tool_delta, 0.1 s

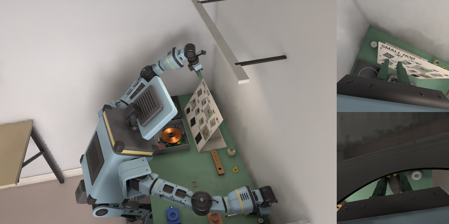R 366 1433 725, -2 99 16, 14 16 -98, 32. L 119 1101 1501, 28 96 9, 35 -1 -93, 22. Base. Camera 1454, -5 68 73, 100 8 0

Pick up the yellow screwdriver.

R500500499500500500497 L500500500
